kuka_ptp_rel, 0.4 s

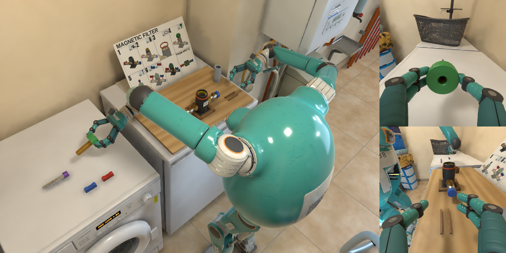R joints 24 70 -20 88 142 -77 0, 405 -282 119, 1 94 -34, 100 -1 0, 54, tips 0 -36 146, 12 35 147, -12 35 147. L joints 105 39 -135 76 -104 98 58, 522 440 123, 0 96 -28, 100 1 1, 51, tips 0 35 146, 12 -32 147, -12 -33 147. Torso joints 485. Base. Camera -291 711 1116, 47 -46 -75, -66 -75 4

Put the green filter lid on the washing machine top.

R: GRIP(55.0)
L: PTP_REL {A1 -9.38, A2 -2.06, A3 3.76, A4 -7.19, A5 -5.22, A6 -0.85, A7 -0.01}
L: GRIP(36.2)
